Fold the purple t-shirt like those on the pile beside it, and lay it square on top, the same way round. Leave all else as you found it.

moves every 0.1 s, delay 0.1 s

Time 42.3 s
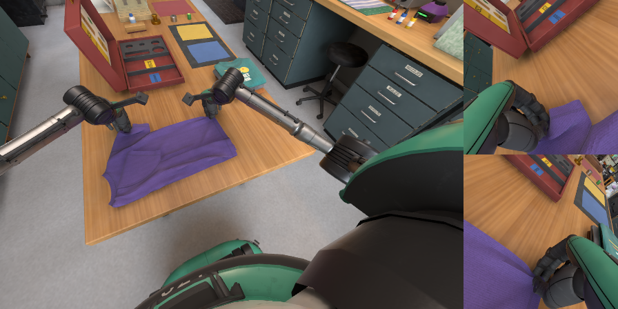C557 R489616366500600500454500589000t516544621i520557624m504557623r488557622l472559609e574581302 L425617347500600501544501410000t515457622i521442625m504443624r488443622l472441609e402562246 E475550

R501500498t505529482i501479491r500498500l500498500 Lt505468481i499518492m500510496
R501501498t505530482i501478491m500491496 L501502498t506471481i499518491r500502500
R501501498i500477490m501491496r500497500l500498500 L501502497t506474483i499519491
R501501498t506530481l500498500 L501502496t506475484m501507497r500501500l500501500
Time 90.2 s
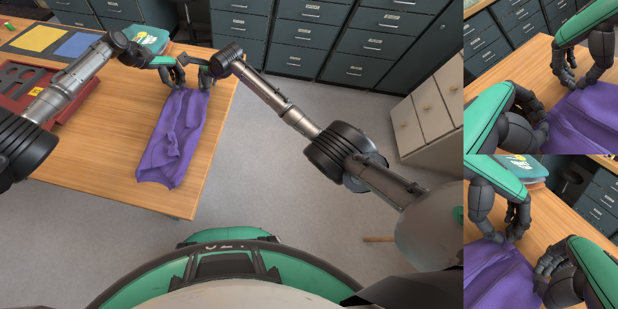C562 R475613375473596496474497597000t517548617i521559623m504565623r488570622l473569609e554575291 L456615380523596487446502416002t517455618i521441622m504436623r487433622l472432609e417560285 E496554

R501505497t501505499i500492498m500497500r499492500l500495500 L498502498t501493498i500509498m500505500r500506500l500505500
R501505497t500502500i500492499r500493500l500495500 L498502498t501495499i500508498m500503500
R501505497t500500501i500493499m500498501r500494500l500496500 L498502497t500497499i500508498m500503500r500504500l500504500
R501505497t500500501r500495500l500496500 Lt500497500r500504500l500504500
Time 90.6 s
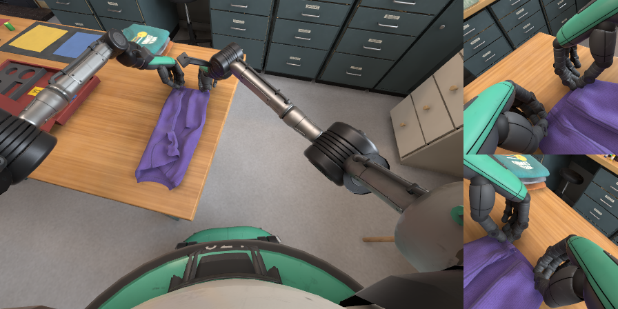C562 R475613374473596496474497597000t517549618i521560624m504559623r487562622l473563609e555575291 L456615379523596487446502416000t517453618i521441624m504442623r488440621l472438609e416560284 E496554

R501505496i500494498m500498500r500496500l500497500 L498502498
Rm500498500r500496500l500497500 L498502498t500496499i500508498m500502500r500503500e496498499
R502505497t500504499i500495499m500498500 L498502497t501492497i500510497m500503500l501501500e496498499
R502505497t501509496i499492497m500497499 Lt502487494i499513496m500505499r500502500l500501500
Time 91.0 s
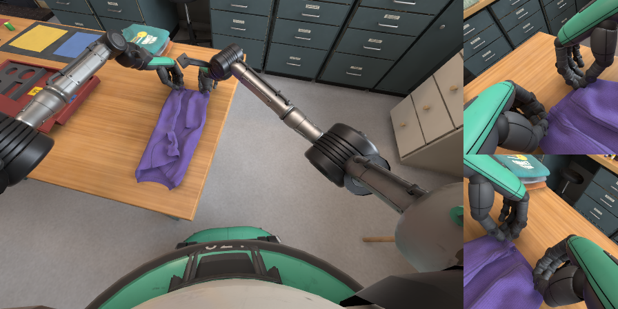C562 R475613373473596495474497597000t516547620i521556623m504557623r488558621l472559609e555576290 L455615378523596487446502416000t516453619i521442624m504443623r488443621l472442609e415559284 E496554

R501505497t502514494i499489496m500496499r500498500l500499500 L499502498t502483491i499515494m501506498r500502500l500502500
R501505497t503517492i499487495m500495499l500498500 L499502498t502480490i499517494m501506498r500502500l500502500
R501505496t504520489i499484493m500494498r500498500 L498502498t503477487i499519492m501507497r500502500l500502500
Rt505524485i499480491m501492497r500497501l500498500 L498502498t504474484i499521491m500508497r500502500l500502500
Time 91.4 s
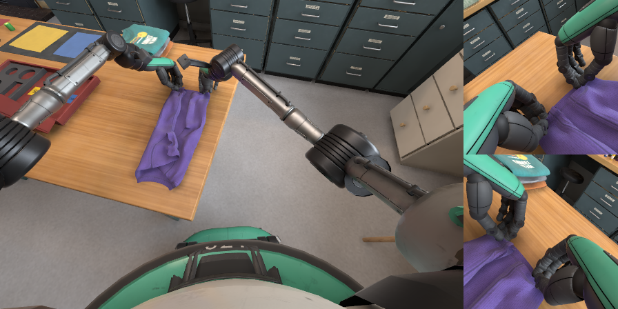C562 R476613372473596495474497597000t515551619i520556624m504555623r488555621l472557609e556576290 L455615378523596487446502416000t517452620i521443624m505446623r488446621l472444609e414560283 E496554

R501505497t506524484i500478490m501493497l500498500 L499502498t504473483i499523490m500509497r500503501l500503500
R501505496499500500500 L498502497
R502505495t505524484m500492496r500498500l500498500 L498502497t506472482i502524489m501509496
R502505495i500477489 L497503497t506471482i501524489r500502500l500502500
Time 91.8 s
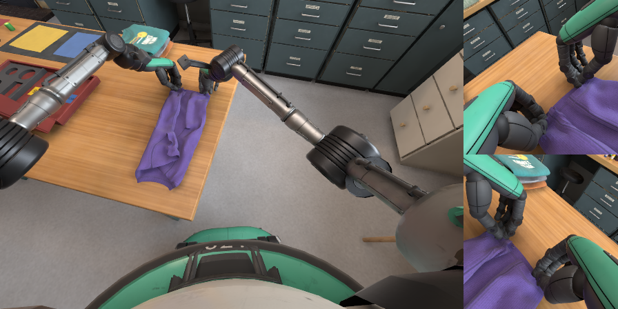C562 R476613371473596496474497597000t515553618i519557625m504553623r488553622l472554609e556577290 L454615377523596487446502416000t515452620i518443625m504448624r488448622l472447609e413560283 E496554

R501505496 L498503497m501508496
Ri500476489r500499500 Li498525489
Rt506524484 Lt504471481i498525488m500508496r500501500
L499502499l501501500
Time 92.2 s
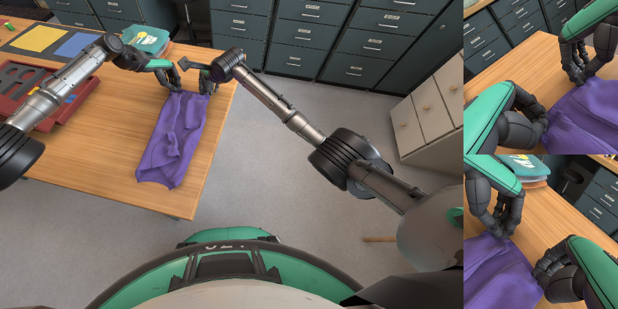C562 R476613370474596496474497597000t514553618i522555625m503552623r488552621l472553609e557577289 L454615376523596487446502416000t517451620i521444626m505450623r488450621l472448609e412560282 E496554

Rm501492497r500499500l500499500 Lt504470481i497525488m500508496r500501500
hold
Rt506524484 Ll500501500
Rr500499501 Lm501508496
Li496526487r500501501
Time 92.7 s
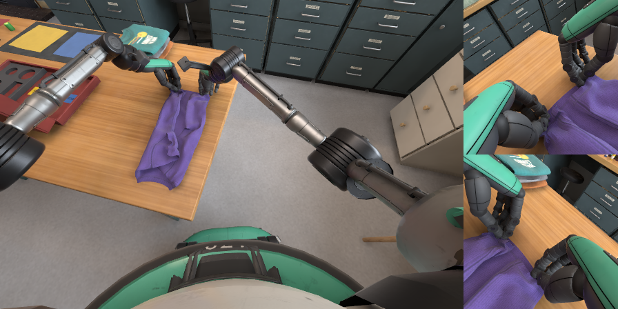C562 R476613370474596495474497597000t515554618i522554625m503551623r488551621l472552609e557577289 L453615376523596487446502416000t518450620i523444626m504451623r488452621l473450609e412560282 E496554

Rt506524484
hold
hold
R501503498 L500501499
R500500498m502492496 L500498499
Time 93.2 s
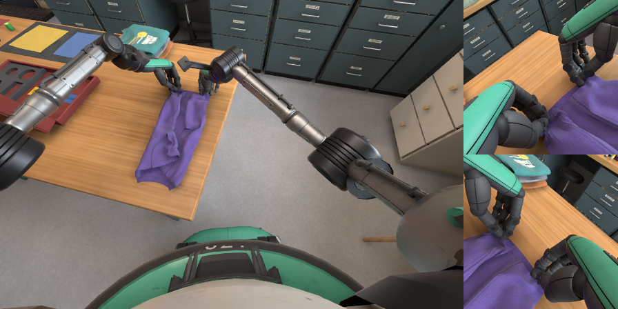C562 R476613370474596495474497597000t515554618i522555625m503551623r488550621l472552609e557577289 L453615376523596487446502416000t517450620i522444626m506451623r488453622l473450609e412560282 E496554

R500496498 L499494498
R500491498m501492496 L499489498
R500486498 L500486498t502476486i497523490m499506497
R500484498 L500485498t501483491i497519492m499504498
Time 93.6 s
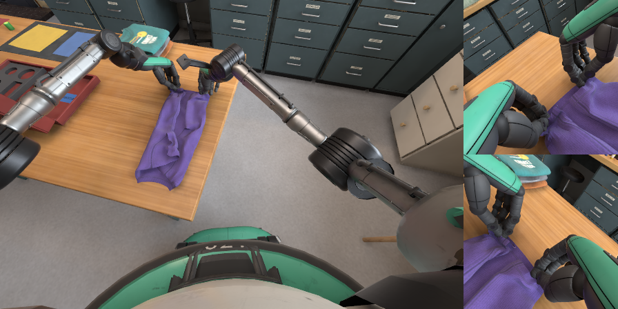C562 R477611369474596495474498597000t515554618i523555625m505551624r488550622l472552609e558577289 L453613375523596487446501416000t517450620i522444626m506451623r488453622l473450609e411559281 E496554

R500486498t504519489i497481492m501494497 L500486498t500490496i498515495m499502499
R499487499t504513493i497484494m501496498 L500487499t501491496i499515494
R499490499i498483493r500499500l500499500 L500490499
R499493499t504518489i499479491m500494497 L500493499l500501500
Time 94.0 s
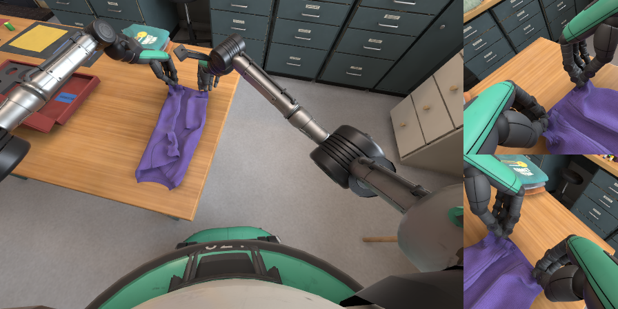C562 R477605369473596495474498597000t515554619i521557626m504551624r488550622l472552609e558576290 L453607375523596487446501416000t517450621i521443627m504451624r488453622l473450609e409558280 E496554

R500497500t505522486i498477489m500493496
Rt505525483i497476488m501492496
Rr500501500l500501500
R500500499t506523485i498477489m501493496
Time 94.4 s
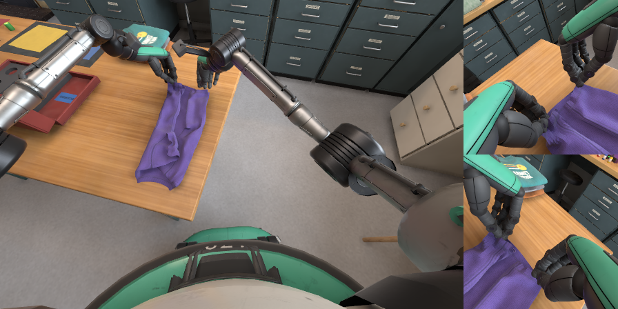C562 R476603369473596495474498597000t514554619i521556626m504551624r488549622l472551609e558576290 L453605374523596486446501416000t517450621i520443626m504451624r488453622l472451609e408557280 E496554

Rt504518488i499480491m500494497l500502500 L500499500
R500500500t502511492i499485494m499497498r499502500l500502500
R500500501500500499500t501495500i500494499m500502501r499504500l500504500
Rt500480504i503503501m499509502r500508500l500507500
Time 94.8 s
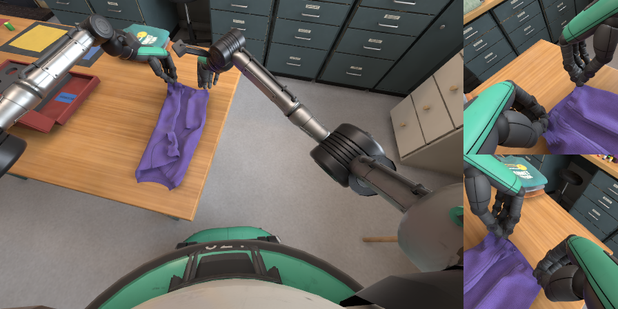C562 R476603369473596495474498597000t514554618i519557626m503551624r488551622l472553609e558576290 L453605374523596486446501416000t517450621i520443626m504451624r488453622l472451609e408557280 E496554

R499500501501500499500t499481504i501504501m500507502r500505500l500505500
R499500502501499498500t499479504i501510502m500511502r500508500l500508500
R498500503501499498500t500491502i500504501m501504501r500504500l501504500
R498501503501500498500t500492501i499506500m500507500r500507500l501507500
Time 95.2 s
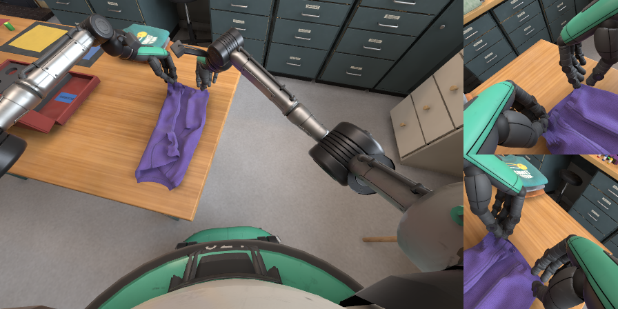C562 R476603369476597495473498596009t514535622i523560627m503558626r487558622l472560609e557575291 L453605374523596486446501416000t517450621i520443626m504451624r488453622l472451609e408557280 E496554

R498501503501500498500t500498501i499501499m500502500r500503500l500503500
R498501503501499497500t500495501i499505499m500506500r500506500l500506500
R498501503501499497500t501499501i499501499m500502500r500502500l500502500
R499501503502499497500t501495500i499505499m500506499r500506500l500506500
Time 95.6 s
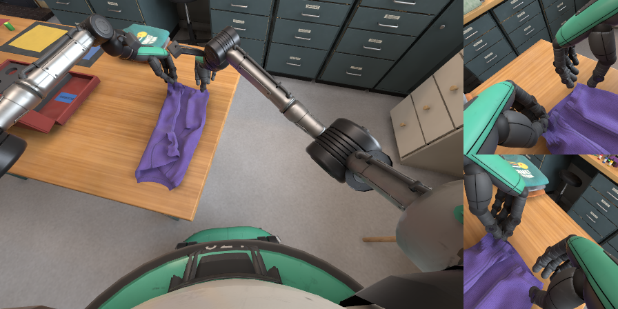C562 R475604371479598496473498596021t514528623i522565627m503564626r487564622l472566609e555574292 L453605374523596486446501416000t517450621i520443626m504451624r488453622l472451609e408557280 E496554

R499501503502500497500t501499500i500501499m500501499r500502500l500502500
R499502503502500497500t501494501i500506500m500506500r500506500l500506500
R498502502502499497500t500498501i500502500m501502501r500502500l500502500
R499502501501499497500t500494500i500506499m501506500r500506500l500506500
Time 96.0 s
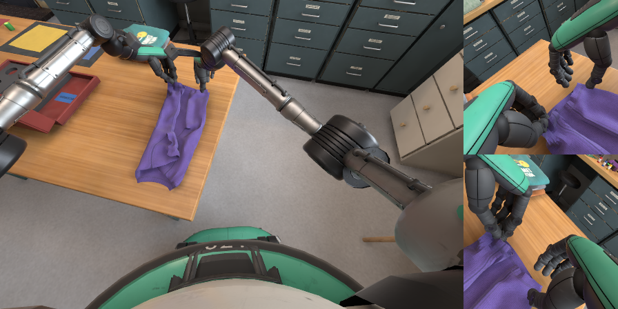C562 R475605372484599499472496596029t515525624i521569626m503569625r487569622l472571609e554572293 L453605374523596486446501416000t517450621i520443626m504451624r488453622l472451609e408557280 E496554

R499502500501499497500t500496500m500504500
R500503500i500504500
R500505500
R500507500
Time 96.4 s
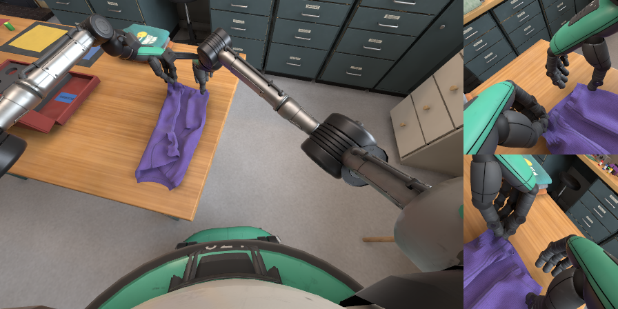C562 R474606373487599500470496595040t515519624i521574625m504574625r487575622l472577609e553572293 L453605374523596486446501416000t517450621i520443626m504451624r488453622l472451609e408557280 E496554

R500508499
R501509499
R501510500
R500510500e501500500
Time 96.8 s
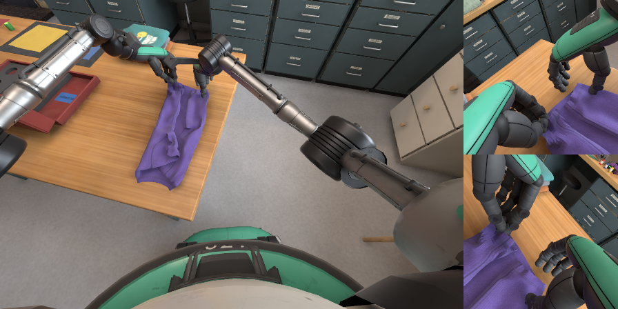C562 R474610373487599500470496595041t515519624i521575626m504574625r487575622l472577609e553573292 L453605374523596486446501416000t517450621i520443626m504451624r488453622l472451609e408557280 E496554

R500508500
R501506500
R500504499
R500503499
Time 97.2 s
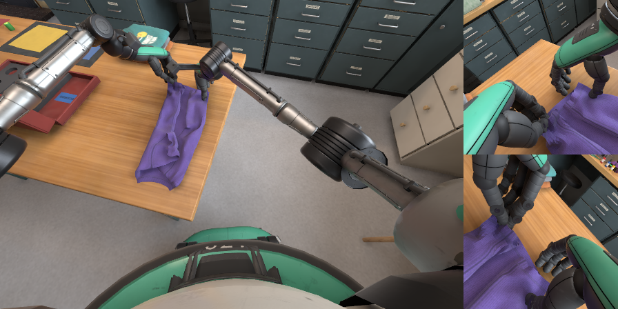C562 R474613373487599500470496595041t515519624i521575626m504574625r487575622l472577609e553573292 L453605374523596486446501416000t517450621i520443626m504451624r488453622l472451609e408557280 E496554

hold
R500503500
Rt500499500
Rt500501500i500498500m500499500r500498500l500499500
R500503499t500505500i500497500r500494500l500494500
R501504498501500500500t501511498i500494499m500497499
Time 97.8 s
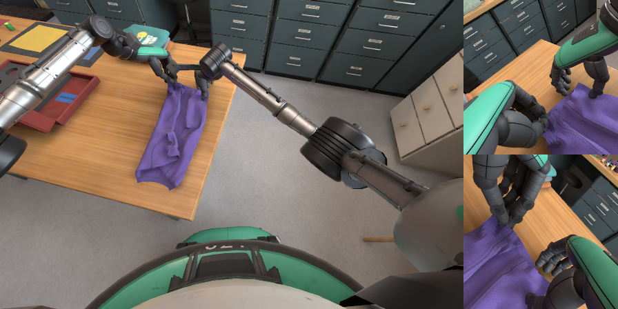C562 R474613373487599500470496595040t515519624i521574626m504574625r487574622l472576609e552573292 L453605375523596486446501416000t517450621i520443626m504451624r488453622l472451609e408557281 E496554

R501504498t502521496i499490498m500494499
R501503498501500499500t503529491i499485496m500491497r500497500l500497500
Rt502526491i499486496m500491498r500497500l500497500
R500501498502500500500t501514495i500491498m500493499r500495500l500495500
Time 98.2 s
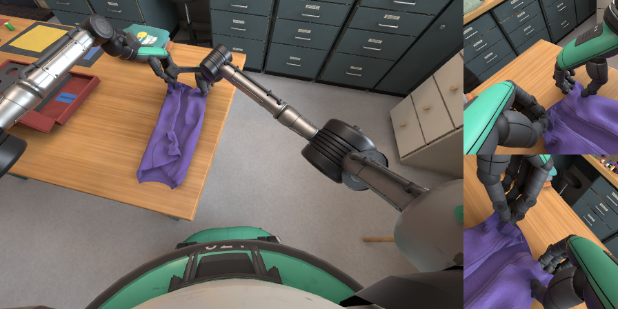C562 R475614372488599501470495595007t517542619i520562623m504566623r487568622l472570609e553574292 L453605374523596486446501416000t517450621i520443626m504451624r488453622l472451609e408557280 E496554

Rt500504499i500494499r500495500l500495500
R501500497t499501501i500495500r500495500l500495500
Rt499498502i500496500m500499501r500496500l500496500
R500500498501500500500r500496500l500497500
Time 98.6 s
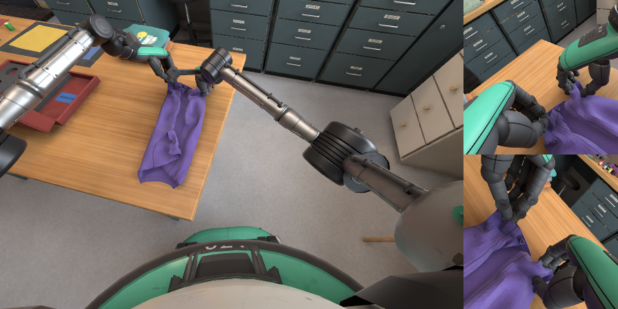C562 R475614371488599503470494595004t517543620i521561624m504562623r487562622l472564609e554575291 L453605374523596486446501416000t517450621i520443626m504451624r488453622l472451609e408557281 E496554

R500500498t499498501m500498500r500497500l500497500
R501501498501500499500r500497500
R501501498t500502500i500496499m500497500l500498500
R501501497501500500500t500505499i500495499
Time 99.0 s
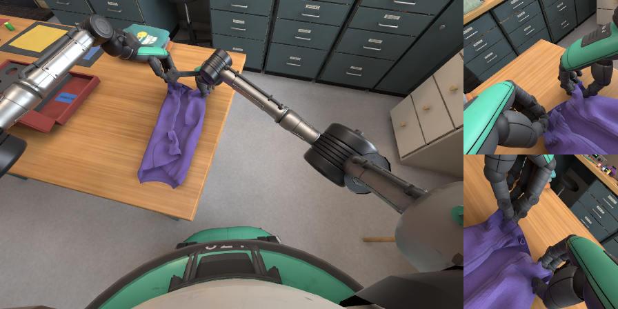C562 R475614371488599504471492595004t517542621i521560624m504561624r487559622l472561609e555576290 L453605374523596486446501416000t517450621i520443626m504451624r488453622l472451609e408557281 E496554

Rt501513495i500490497m501495499
R501501498t502519491i499486495m501493497r500499500l501499500
R500501498t502521489i499484494m501492497r500498500l501498500 L500500500
R500501497501500500500t502524487i499482493m500491496
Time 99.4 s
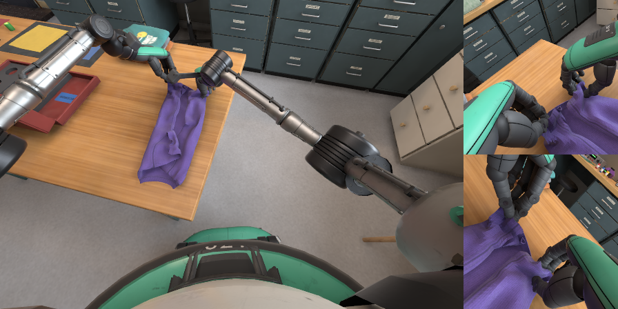C562 R475614370488599505471491595001t517544621i520561625m504560624r487557622l472560609e556576290 L453605374523596486446501416000t517450621i520443626m504451624r488453622l472451609e408557280 E496554

Rt503528483i500478491m500490496
R501501498t504529483m500489496r500499500l500499500
R501501498t503529482i498477490m501489495r500499500l500499500
R501501498m501490496r500498500l500498500
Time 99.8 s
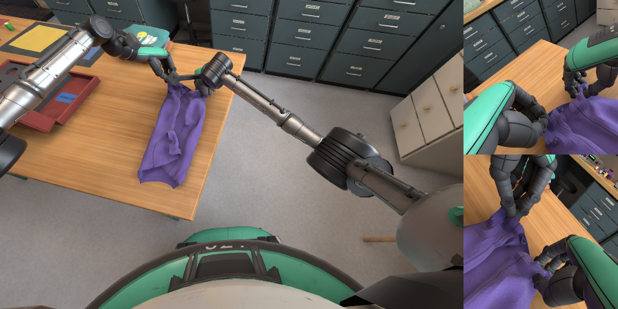C562 R476614369488599506471490595000t517550618i528559625m504556623r487556622l473558609e556577289 L453605374523596486446501416000t517450621i520443626m504451624r488453622l472451609e408557281 E496554

R501500498t504523486i492478491m501491496r500497500l500497500
R501500497
R501500497i494476489
R501501497i501471488m501490496l500499500
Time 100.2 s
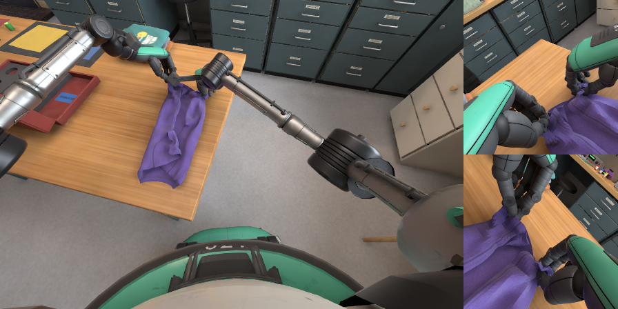C562 R476614368488599506471490595000t515554617i517564626m504555624r487553622l473555609e557578289 L453605374523596486446501416000t517450621i520443626m504451624r488453622l472451609e408557281 E496554

R501501498t505522486i502470487r500499500
Rm500491496l500499500
Rm500491496
Rr500499500
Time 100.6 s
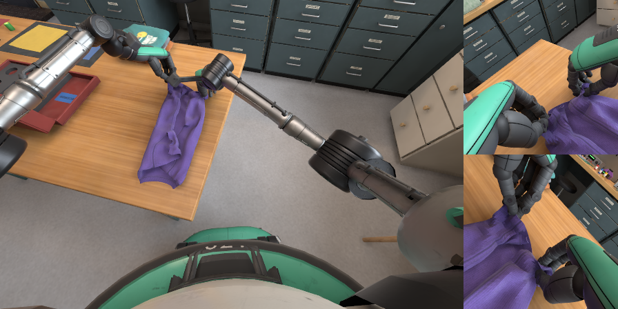C562 R476614367488599506471490595000t517554618i521564627m504553623r487552622l473554609e558578289 L453605374523596486446501416000t517450621i520443626m504451624r488453622l472451609e408557281 E496554

Rt503522485l500499500
Ri499469487
Rm501493496
hold
Rt503523485
hold
hold
Rm500492496r500499500
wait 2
